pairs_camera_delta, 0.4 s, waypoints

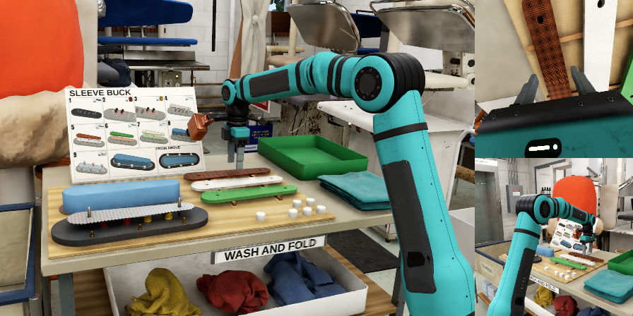R -7 13 1459, -4 96 28, 37 28 -89, 64. Base. Camera 490, 4 -96 -29

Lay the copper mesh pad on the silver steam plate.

position x=-30 y=+20 z=-6 rotation rx=+0.0 ry=-0.1 rz=-0.2 | base forward=+0 left=+0 turn_left=+0.0
